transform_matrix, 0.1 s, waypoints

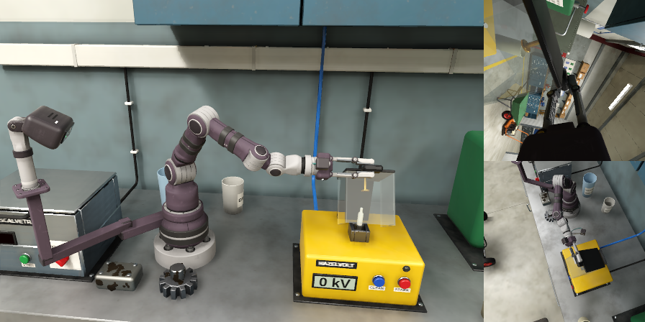R 387 229 1225, 68 73 -1, -39 38 84, 14. Camera 804 -436 1534, -73 58 -37, 62 78 0
matrix: -0.621 -0.388 0.681 0.387 0.567 0.378 0.732 0.229 -0.541 0.841 -0.014 1.225; gripper: 0.014

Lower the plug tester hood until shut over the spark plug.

matrix: -0.720 -0.144 0.679 0.401 0.663 0.145 0.734 0.219 -0.204 0.979 -0.009 1.172; gripper: 0.000
